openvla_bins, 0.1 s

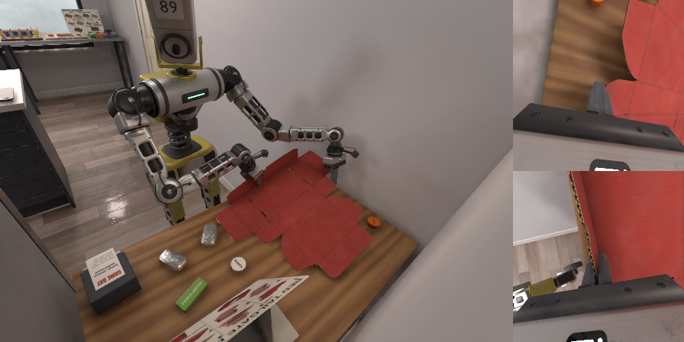R 8 45 1064, 33 54 78, 62 50 -61, 3. L 345 47 1059, 6 96 29, -75 23 -62, 0. Base. Camera 1567, 8 -79 -61

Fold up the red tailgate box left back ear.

130 133 134 123 124 133 0 124 133 128 130 129 127 0 128 128 128
